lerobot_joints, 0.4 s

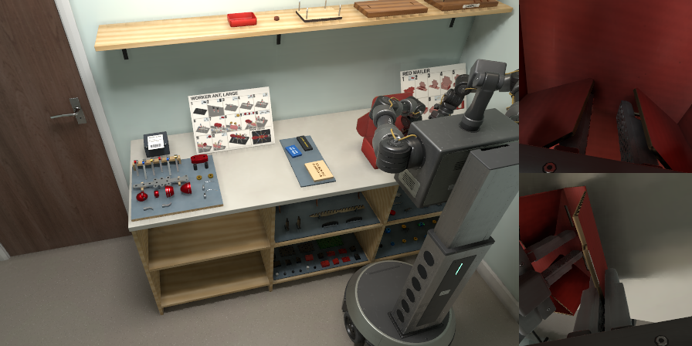R joints 99 49 -115 102 -56 22 -34, 485 -277 899, -13 40 -91, -4 -92 -40, 2. L joints 83 -21 -108 56 -61 6 78, 487 -182 817, -2 -23 -97, 100 -5 0, 25. Torso joints 721. Base. Camera -801 983 2037, 72 -20 -66, -27 -96 0
{"right_j1.pos": 99.2, "right_j2.pos": 49.0, "right_j3.pos": -115.1, "right_j4.pos": 102.3, "right_j5.pos": -56.3, "right_j6.pos": 22.3, "right_j7.pos": -33.7, "right_grip.pos": 2, "left_j1.pos": 83.2, "left_j2.pos": -21.4, "left_j3.pos": -107.7, "left_j4.pos": 56.4, "left_j5.pos": -60.7, "left_j6.pos": 6.4, "left_j7.pos": 77.6, "left_grip.pos": 23, "t1.pos": 721.4, "forward.pos": 0.0, "left.pos": 0.0, "turn_left.pos": 0.0}

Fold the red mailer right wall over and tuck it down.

{"right_j1.pos": 100.2, "right_j2.pos": 47.8, "right_j3.pos": -114.7, "right_j4.pos": 102.9, "right_j5.pos": -57.5, "right_j6.pos": 22.0, "right_j7.pos": -32.0, "right_grip.pos": 0, "left_j1.pos": 82.4, "left_j2.pos": -21.7, "left_j3.pos": -108.4, "left_j4.pos": 55.1, "left_j5.pos": -60.2, "left_j6.pos": 6.7, "left_j7.pos": 77.0, "left_grip.pos": 23, "t1.pos": 720.9, "forward.pos": 0.0, "left.pos": 0.0, "turn_left.pos": 0.0}
